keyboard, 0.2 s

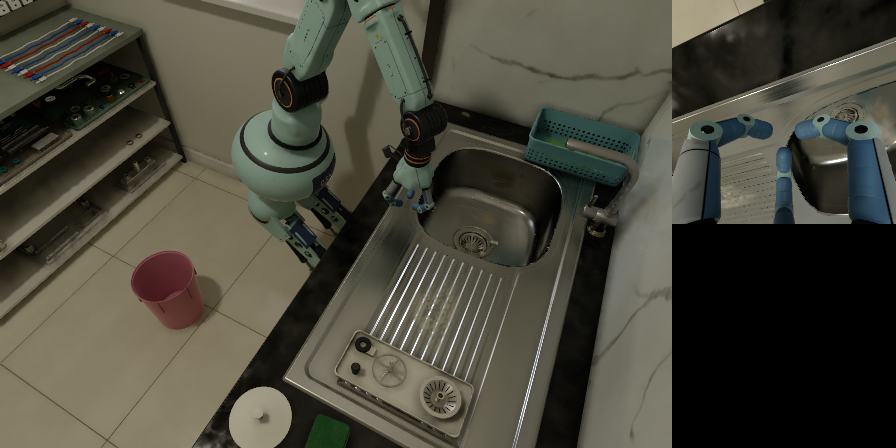R 177 828 756, -1 100 0, 98 1 21, 28, tips 0 -22 133, 19 11 132, -19 11 132. Base. Camera 1714, -1 77 64, 100 1 0

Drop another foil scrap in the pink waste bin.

> d49 f1 w2 q5
